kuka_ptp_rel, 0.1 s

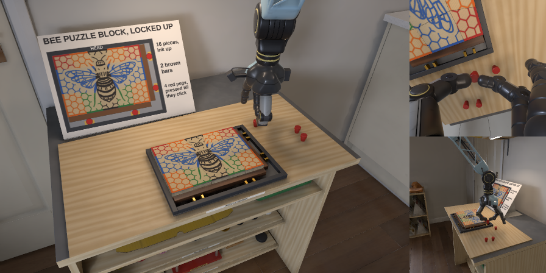R joints 6 47 -21 100 26 36 -1, 706 -257 79, 3 -2 -100, 76 -65 4, 10, tips 0 -23 159, 30 95 176, 0 10 161, -30 95 176. Torso joints 505. Camera 263 371 591, 58 -54 -62, -68 -74 1

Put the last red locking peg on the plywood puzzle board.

PTP_REL {A1 2.28, A2 1.09, A3 0.85, A4 -2.36, A5 -0.94, A6 0.93, A7 -6.11}
GRIP(0.0)
